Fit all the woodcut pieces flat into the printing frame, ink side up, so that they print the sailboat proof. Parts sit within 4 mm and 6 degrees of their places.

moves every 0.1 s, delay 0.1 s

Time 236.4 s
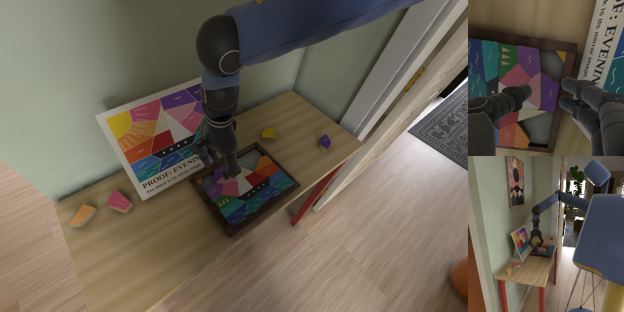C553 R499637341500600500431500573042t500467677i515532678m485531678e597514365

R470495459500494500500e462494498
R471498461500494500500e462501498
R470499463499494500500e460502497
R467498466499493500500e460501495
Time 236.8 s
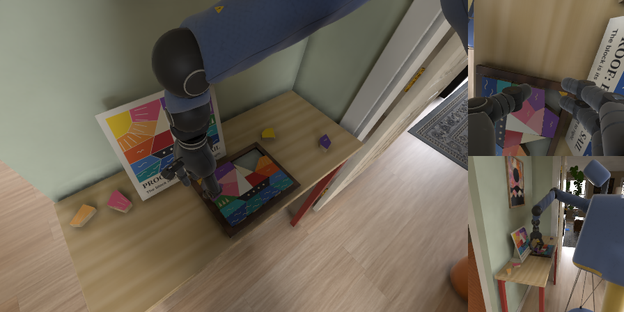C553 R486636323501600500425501566042t500467677i515532678m485531678e579508363

R464499467500493500500e457503494
R462501468500493501500e456504492
R460501472500492501500
R459501475500492500500
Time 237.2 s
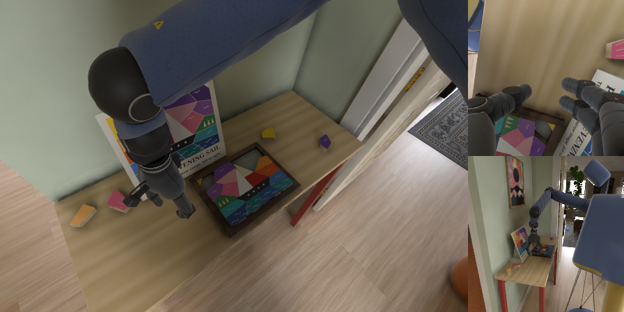C553 R470636309501600500418501558042t500467677i515532678m485531678e558508359

R457501478500492500500e457504487
R454500480500491501500e458502485
R452498485500491501500e460502483
R450498490500491501500e461502482
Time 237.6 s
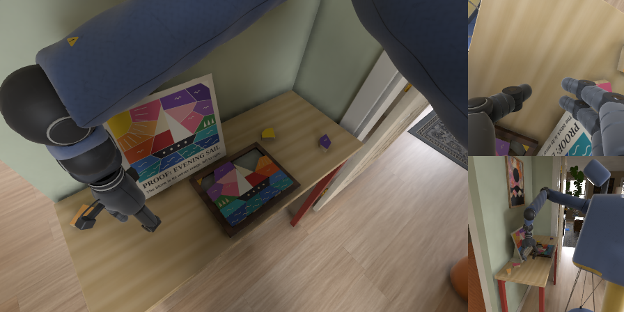C553 R451637300501600500411501546042t500467677i515532678m485531678e538509352

R451498497500491501500e465502483
R452497504500491501500e469501483
R452499510500491501500e470502482
R453501515500491501500e473511486
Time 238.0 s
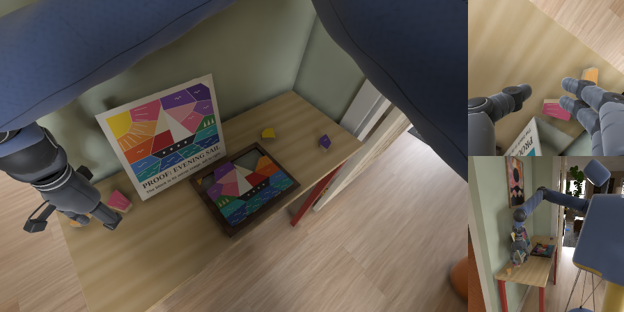C553 R426636301501600499405501532042t500467677i515532678m485531678e518509341

R459505520501492501500e477517490
R466511522501494501500e479515490
R480516514501496501500
R493516504
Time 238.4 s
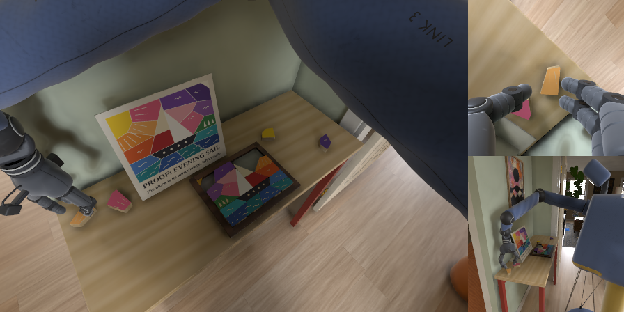C553 R412640308502600499403502523042t500468677i515532678m485531678e509514337

R500510501
hold
hold
hold
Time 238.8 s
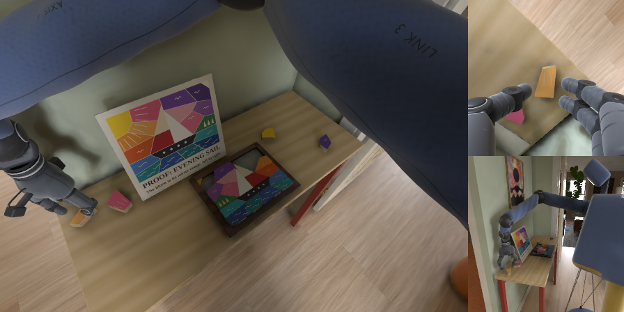C553 R411644309501600500402501522042t500468677i515532678m485531678e508517336

hold
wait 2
R502499500
hold
R501499499
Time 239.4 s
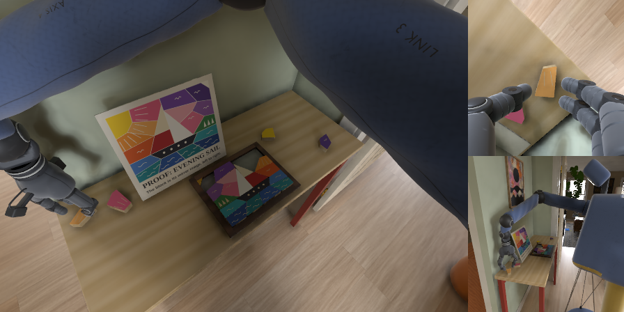C553 R411644309501600500402501522042t500468677i515532678m485531678e508517337

hold
hold
R500502499
R500505499500499501500
R500507498
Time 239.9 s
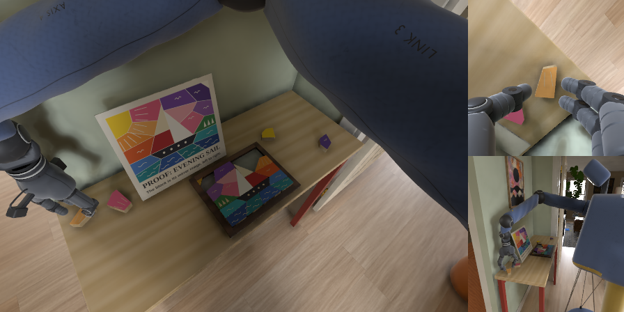C553 R411645309500600500402500522042t500468677i515532678m485531678e508518337

R500509498
R500509498
R500509498
R500507498
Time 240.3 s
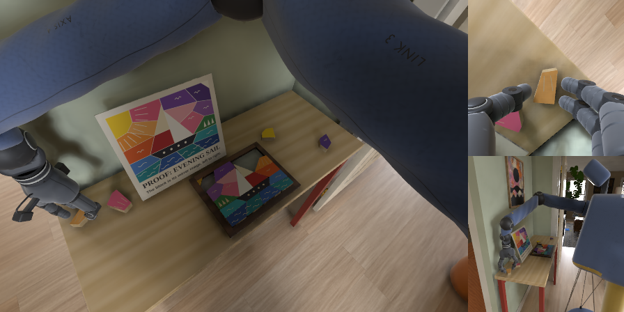C553 R411649308500600500402500521042t500468677i515532678m485531678e507521337

R501505498
R501502499
hold
R500499499
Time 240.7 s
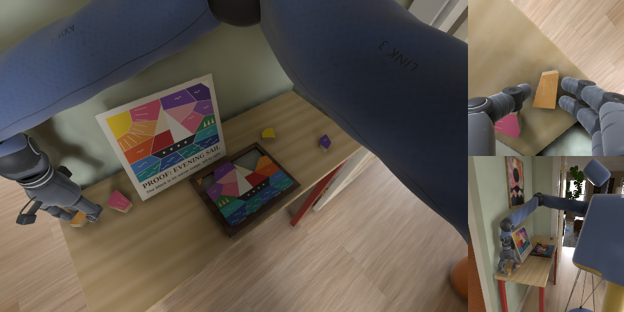C553 R411651308500600500402500521042t500468677i515532678m485531678e507523337

hold
Rt500505500i500496500m500496500
Ri500495500m500495500
Rt500505500m500495500
Rt500505500i500495500m500495500
Rt500505500i500495500m500495500
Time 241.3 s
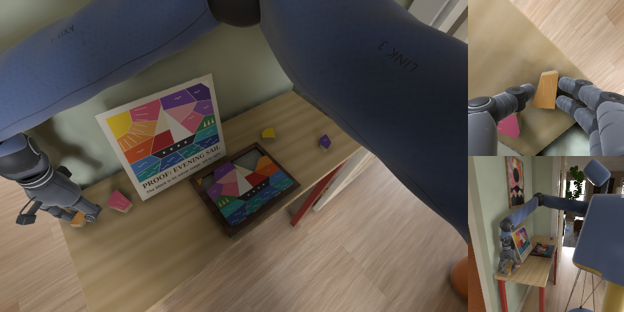C553 R411651308500600500402500521031t500473677i515527678m485526678e507523337

Rt500505500i500495500m500495500
Rt500502500i500499500m500499500
Rt500504498i500498499m500497499
Rt500507497i500496498m500495498
hold
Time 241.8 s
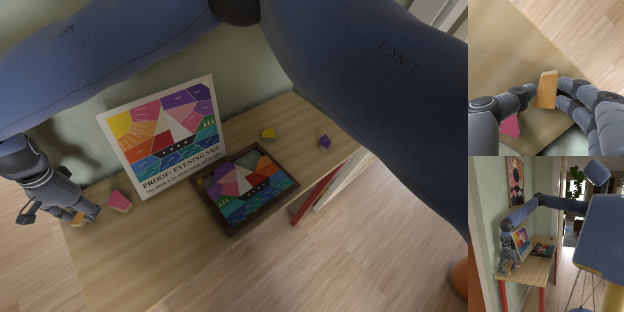C553 R411651308500600500402500521027t500476677i515525678m485525679e507523337

Ri500495499m500494498
R501498499
R500495499500497500500
R500492500500493500500
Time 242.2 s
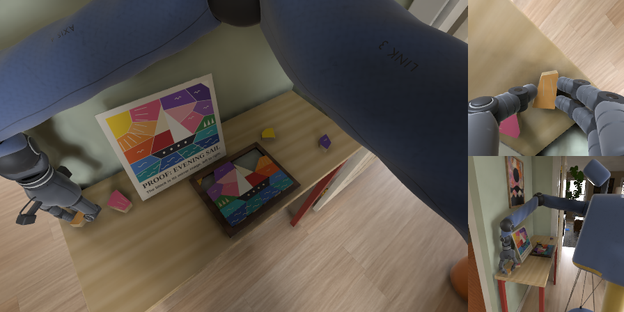C553 R411651308500600500402500521026t500476676i515525678m485524678e507523337

R500488500500489500500e499487496
R501484499500487500500e500483496
R502481498500485500500e501482496
R503482497500483500500
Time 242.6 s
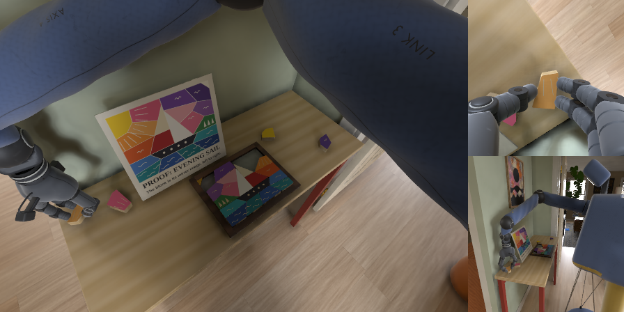C553 R411646308500600500400500503026t500476676i515524678m485524678e507517336

R506485496500482500500
R509487495500483500500
R514490494500483500500
R518492493499483500500
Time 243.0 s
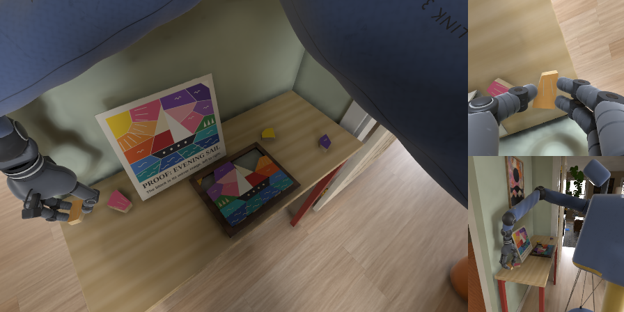C553 R414640307500600500403500477026t500476676i515524678m485524678e509509335

R522496492499483500500e512487504
R525498491500483499500
R528498491500482499500
R531498492500483500500
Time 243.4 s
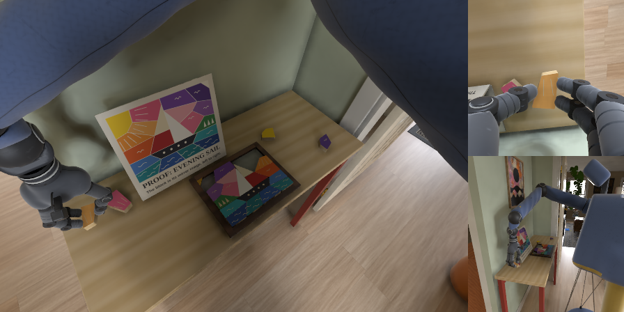C553 R424639303500600500413500451026t500476676i515524678m485524678e514503337

R532498493500483500500
R533498494499483500500
R535499494499483499500e521488507
R538499496500483499500e522487506
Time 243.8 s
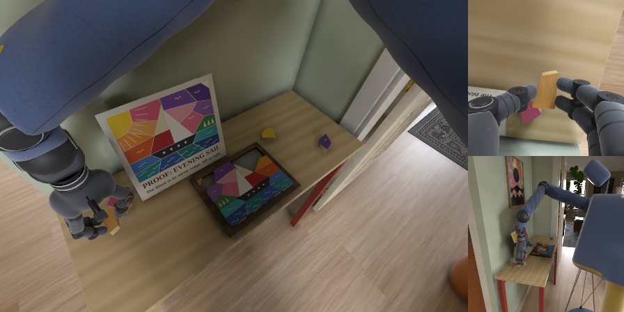C553 R439638301499600500429499430026t500476676i515524678m485524678e523498341

R539498498500482500500e526488509
R540499501499482500500e528490510
R541499504499483499500
R541500506500483499500
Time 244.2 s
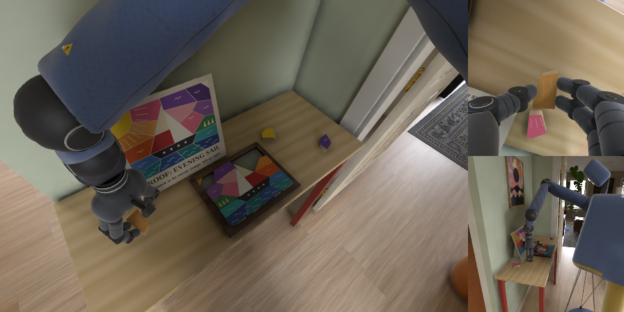C553 R456638301499600499451499413026t500476676i515524678m485524678e534492344

R540499510500483499500
R540499513500483499500e535491508
R540499516500483500500e537490507
R541499517500482500500e538491508
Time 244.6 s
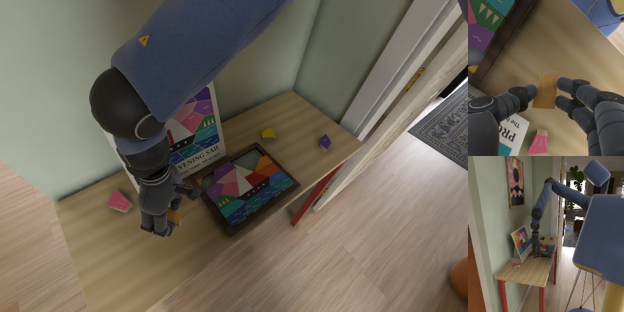C553 R474638307500600500475500403026t500476676i515524678m485524678e549488348

R539499519500483499500e539494508
R539501522500483499500e540496507
R538500525500483499500e541495505
R537498528500482499500e543494504
